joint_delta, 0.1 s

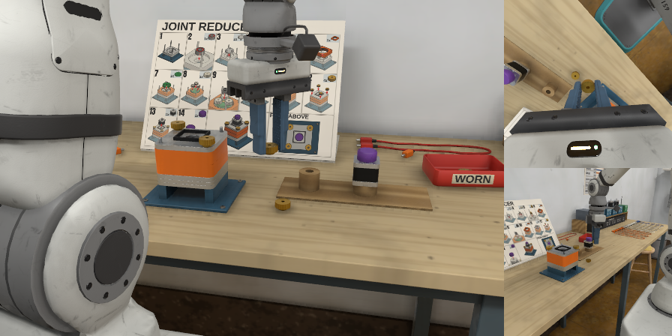R joints 14 5 124 0 51 -61, 430 -95 122, -1 0 -100, -73 69 1, 24. Torso joints 405. Base. Camera -222 -220 334, 91 21 -35, 22 -97 -1

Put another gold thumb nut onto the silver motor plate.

R477491493499516427496 B500500500
